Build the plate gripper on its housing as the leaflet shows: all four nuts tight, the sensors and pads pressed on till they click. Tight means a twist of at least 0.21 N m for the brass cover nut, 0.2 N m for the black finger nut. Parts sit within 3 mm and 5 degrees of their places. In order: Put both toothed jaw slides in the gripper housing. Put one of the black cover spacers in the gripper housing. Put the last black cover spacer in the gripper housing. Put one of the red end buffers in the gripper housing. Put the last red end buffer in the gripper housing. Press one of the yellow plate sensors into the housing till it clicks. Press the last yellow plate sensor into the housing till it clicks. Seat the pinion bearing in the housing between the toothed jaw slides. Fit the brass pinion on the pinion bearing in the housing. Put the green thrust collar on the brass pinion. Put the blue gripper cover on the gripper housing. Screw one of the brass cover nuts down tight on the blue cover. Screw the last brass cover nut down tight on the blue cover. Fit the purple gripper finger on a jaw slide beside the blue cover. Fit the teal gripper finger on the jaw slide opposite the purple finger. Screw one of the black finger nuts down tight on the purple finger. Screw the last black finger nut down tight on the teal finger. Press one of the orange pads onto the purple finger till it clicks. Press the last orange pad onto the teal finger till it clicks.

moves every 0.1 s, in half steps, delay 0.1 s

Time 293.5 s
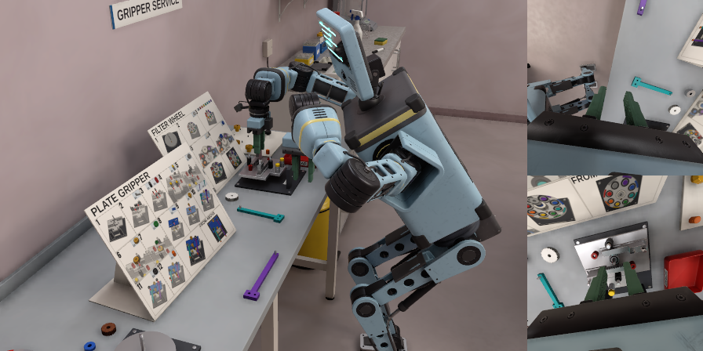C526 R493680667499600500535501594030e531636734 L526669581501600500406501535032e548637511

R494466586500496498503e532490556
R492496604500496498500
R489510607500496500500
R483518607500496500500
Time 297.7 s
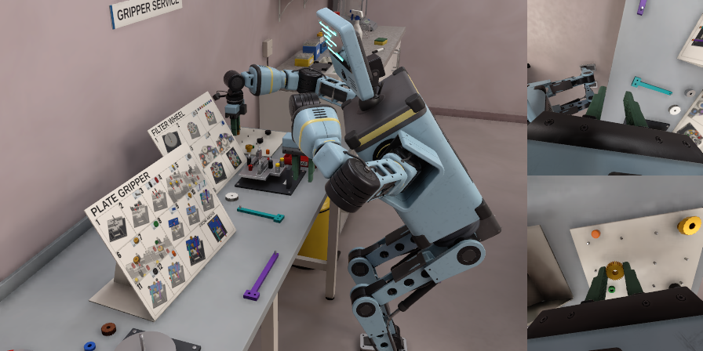C526 R470692741499600500527500596029e544648759 L526669581501600500406501535032e548637511

R510412467
R519430438500502500500e498458484
R528454417500504500500
R531474405500504500500
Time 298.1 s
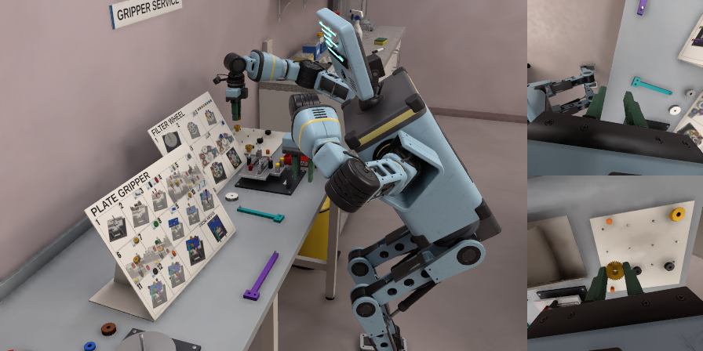C526 R472675731499600500528500596029e543639756 L526669581501600500406501535032e548637511

R532488399
R532492397498504500500
R534496397e485486474
R532496399500504500500e484482468
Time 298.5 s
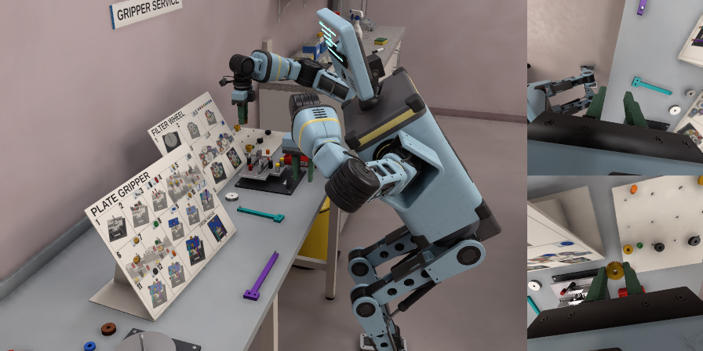C526 R480672709499600500531500595029e542637752 L526669581501600500406501535032e548637511

R532494399500504500500e480482461
R532494397498504500500
R534496397
R534502399500502500500
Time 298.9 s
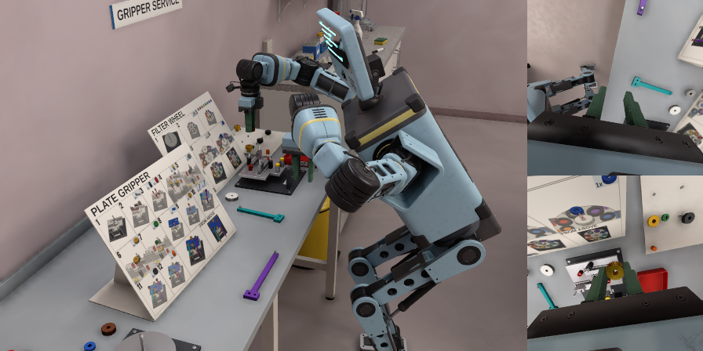C526 R487671686499600500534500594029e538633744 L526669581501600500406501535032e548637511

R531520405500502498500e478494449
R526538417498502500500
R516554448
R507562479
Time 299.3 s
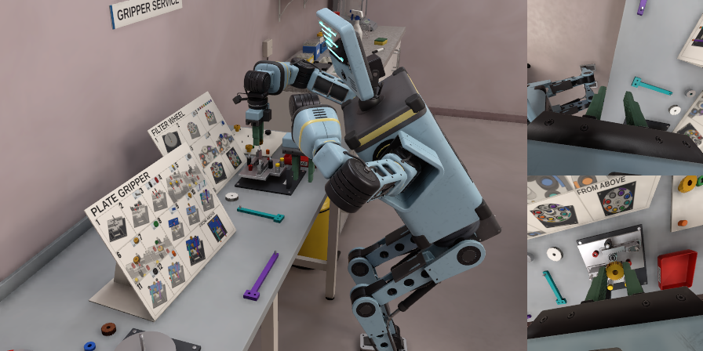C526 R493677667499600500535500594029e532632733 L526669581501600500406501535032e548637511

R502548496
R500530500
R500514500
hold
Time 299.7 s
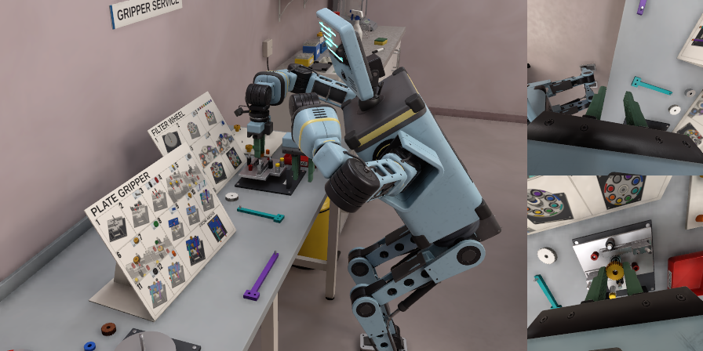C526 R494686665499600500535501594029e531637733 L526669581501600500406501535032e548637511

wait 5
R500502500
R500506502500500498500
R502510502
R502510500
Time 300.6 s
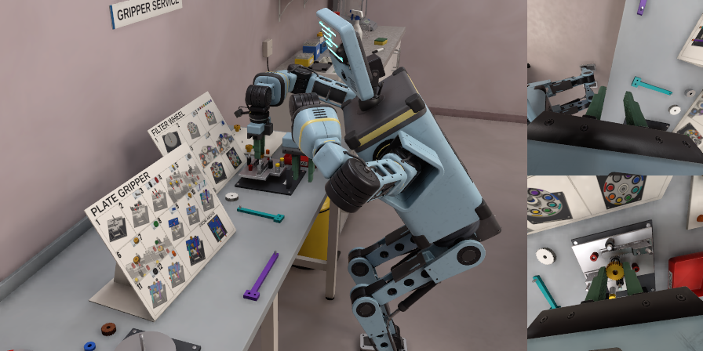C526 R494687666499600500535500594029e530638733 L526669581501600500406501535032e548637511

R500510500
R500510500
R500510500
R500510500
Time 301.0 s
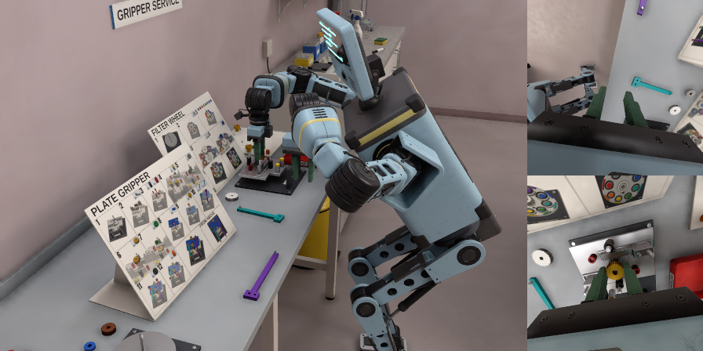C526 R494689666500600500535500594029e530639733 L526669581501600500406501535032e548637511

R500510500
R500510500e500500500
R500510500e500496498
R500508500
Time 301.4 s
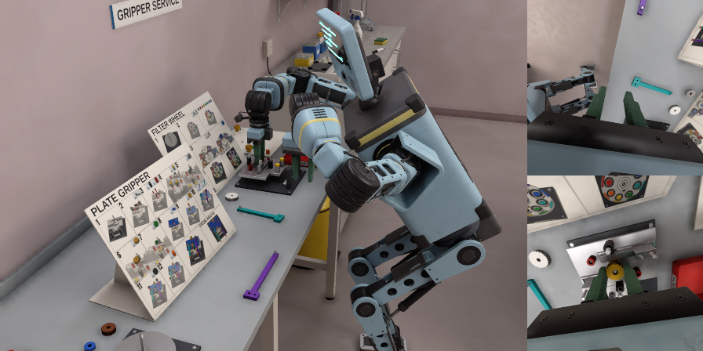C526 R494692666500600500535500594029e530640733 L526669581501600500406501535032e548637511

R500510500
R500510500
R500510500
R500508500
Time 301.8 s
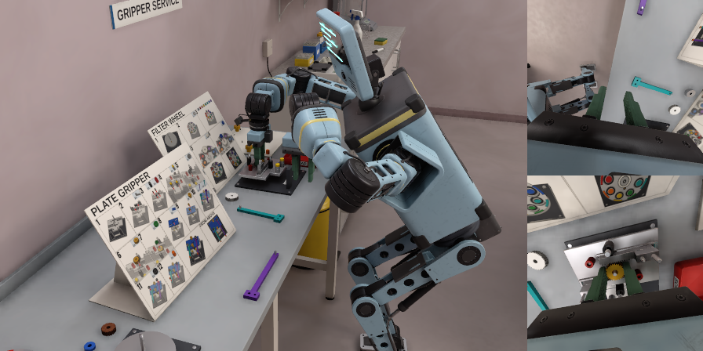C526 R494694666500600500535500594029e530641734 L526669581501600500406501535032e548637511

R500508500
R500500500
hold
hold
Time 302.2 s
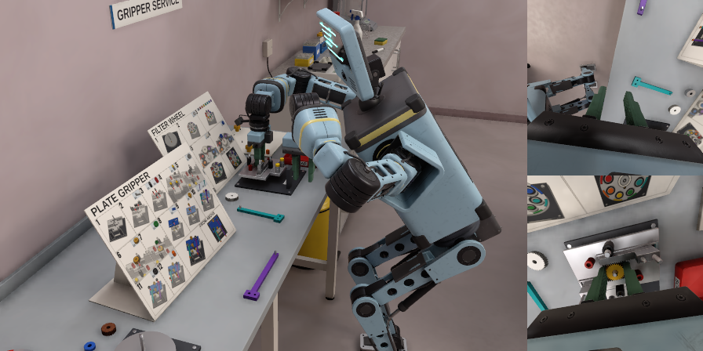C526 R494694666500600500535500594029e530641734 L526669581501600500406501535032e548637511

hold
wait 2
R500500500500500500510
R500500500500500500508
hold
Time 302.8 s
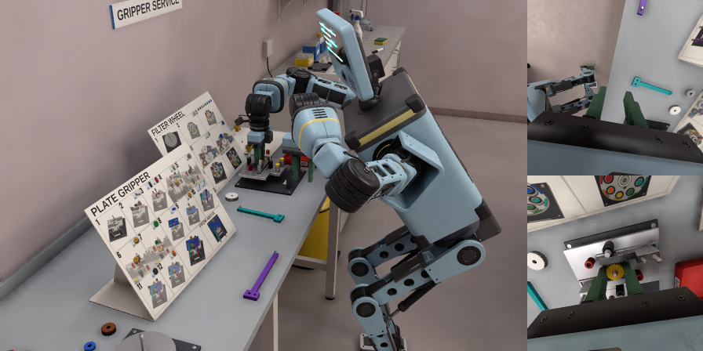C526 R494694666500600500535500594030e530641734 L526669581501600500406501535032e548637511

hold
hold
R500488500
R500472500
R500452500
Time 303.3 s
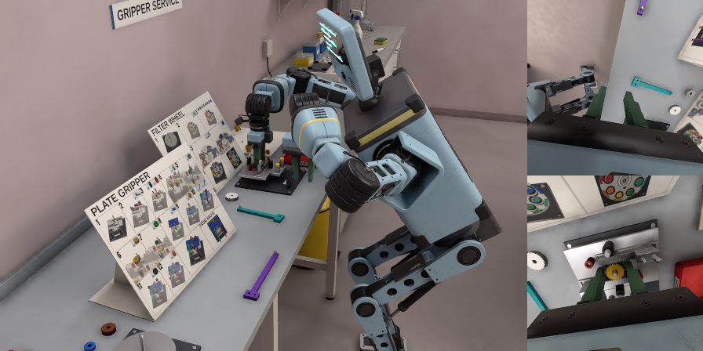C526 R494693666500600500535500594037e530640734 L526669581501600500406501535032e548637511

R500438502
R498426518500492500500
R495426540500482500500
R490450569500470500500e524482539
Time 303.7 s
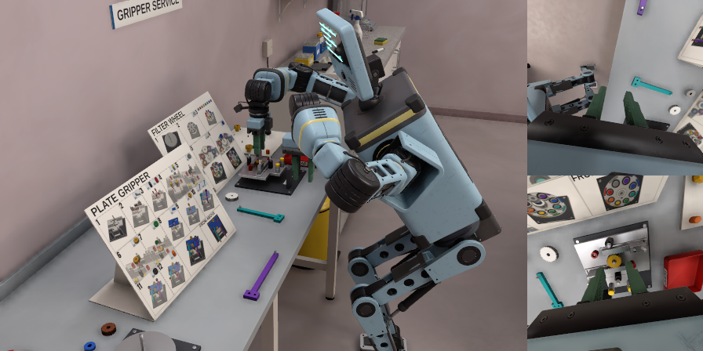C526 R494680667500600500533500595037e531635734 L526669581501600500406501535032e548637511

R487484593502460500497e529502560
R488506603502452500500e530522568
R488516603500446500500e530530566
R486520603500444500500e533524560
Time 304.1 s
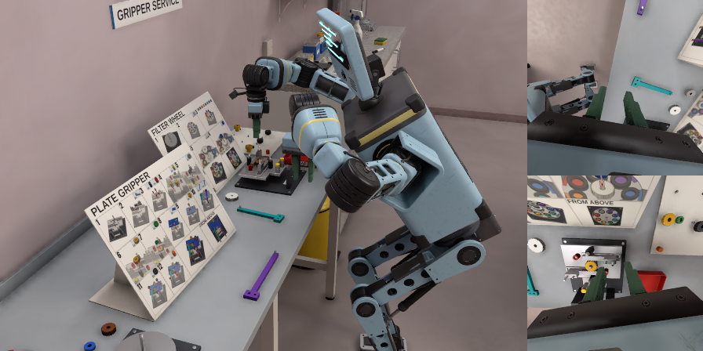C526 R491674686499600500504500600034e537635745 L526669581501600500406501535032e548637511

R488522603502444500500
R488522601502446500500
R488524601500450500496
R486532597500462500500
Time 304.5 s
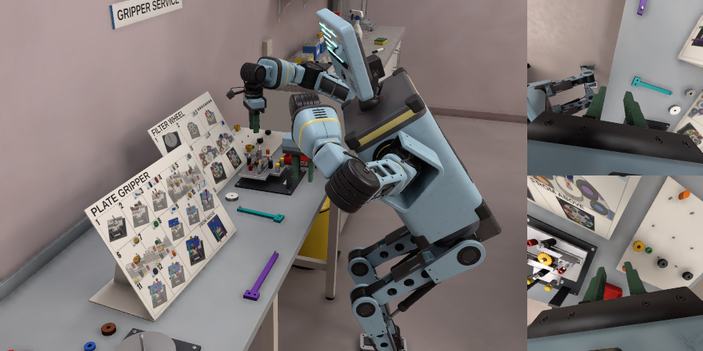C526 R489679708499600500463500593034e545641758 L526669581501600500406501535032e548637511

R489542589502472500500e532522536
R492552566502484500500
R495556538
R498546516
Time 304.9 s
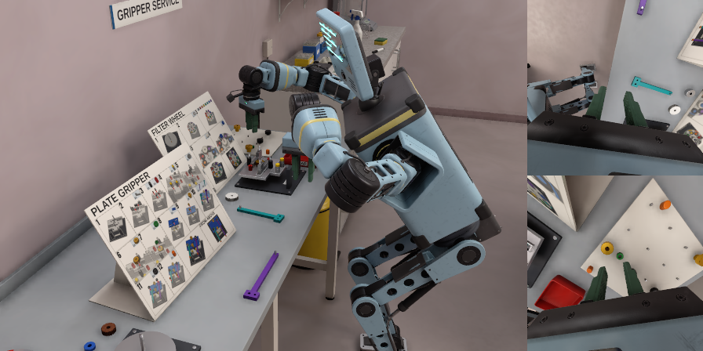C526 R486688727499600500443500582030e551647766 L526668581501600500406501535032e548637511

R500530504
R500514500
hold
R500500500
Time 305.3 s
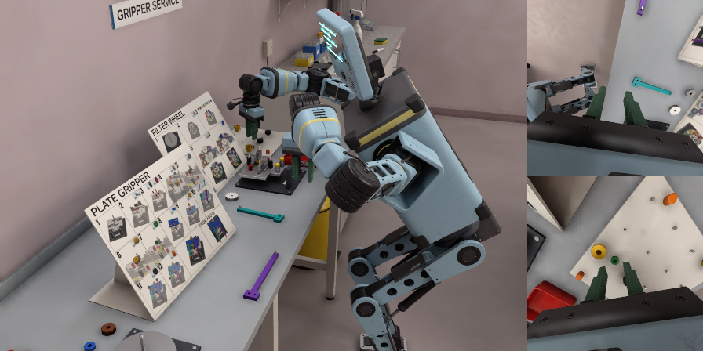C526 R486695729499600500443500582030e552651767 L526669581501600500406501535032e548637511

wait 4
R500514500
R500528498
R500538500
R500540500498500500500
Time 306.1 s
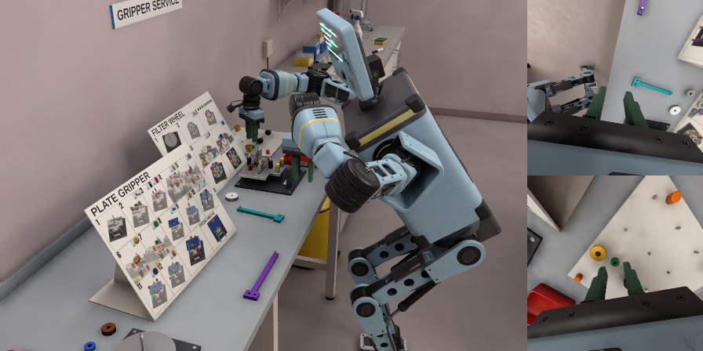C526 R486698729499600500443499582030e552652768 L526669581501600500406501535032e548637511

R500534500
R500520500
R500510500
R500502500500500500471
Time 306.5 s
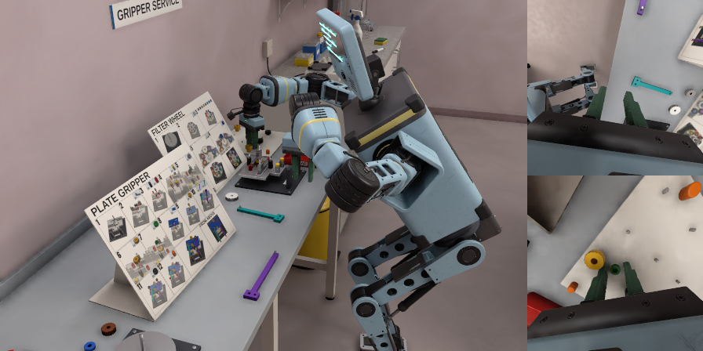C526 R486705729499600499443500582030e552655768 L526669581501600500406501535032e548637511

hold
hold
hold
R500498500
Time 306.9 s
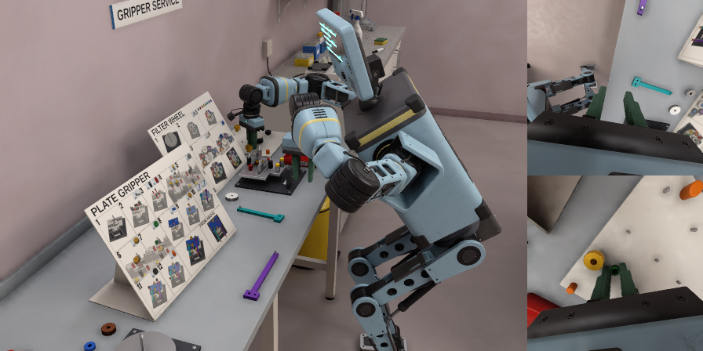C526 R486705729499600499443500582017e552655768 L526669581501600500406501535032e548637511

R500486500
R500472500e500480498
R500456500
R498440500
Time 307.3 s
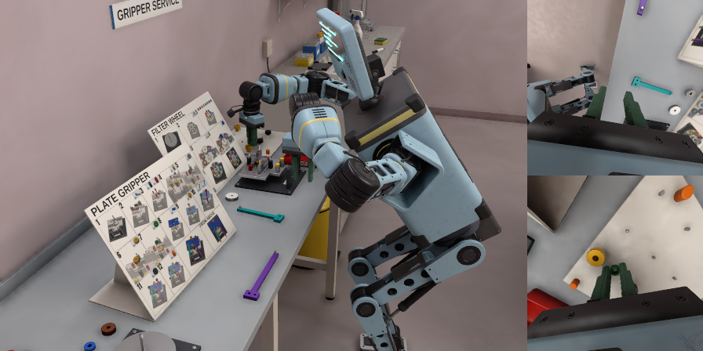C526 R486701729499600499443500582017e553653768 L526668581501600500406501535032e548637511

R498424498500504500500
R501412490500508500500
R505418462500518500500
R508434434502532500500e478462469
